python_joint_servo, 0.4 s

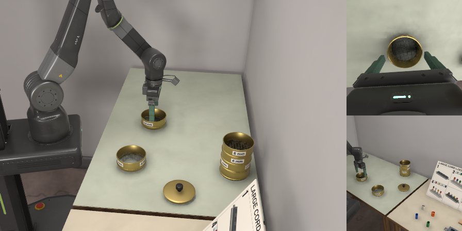R joints -17 37 103 0 40 34, 471 58 65, -1 0 -100, -29 -96 0, 110. Torso joints 423. Base. Camera 245 -1250 878, 19 82 -53, 98 -21 3
arm.servo_j([-0.297, 0.643, 1.804, 0.001, 0.699, 0.595])
arm.gripper.move(0.110)
torso.move(0.423)
base.move(0.000, 0.000, 0.000)

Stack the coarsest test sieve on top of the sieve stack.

arm.servo_j([-0.293, 0.663, 1.809, 0.001, 0.675, 0.592])
